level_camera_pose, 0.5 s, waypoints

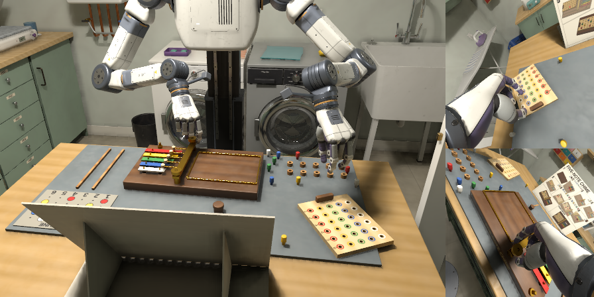R -110 554 1092, 0 100 -1, 37 0 -93, 14, tips 3 27 125, 27 68 126, 6 45 69, -10 42 61, -22 41 56. L 259 502 832, 0 100 1, -30 -1 95, 12, tips 11 -26 124, 21 -72 125, 6 -34 78, -12 -67 121, -18 -33 68. Base. Camera 1490, -1 48 88, 100 2 0
R473639523500600499537500407014t500500500i500500500m500500500r500500500l500500500 L565626458500600501470499595012t500500500i500500500m500500500r500500500l500500500 B500500500

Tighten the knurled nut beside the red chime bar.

R473639523500600499537500407000t504516499i499485498m500500499r500500499l501500499 Li500500501r500500499 B500500501
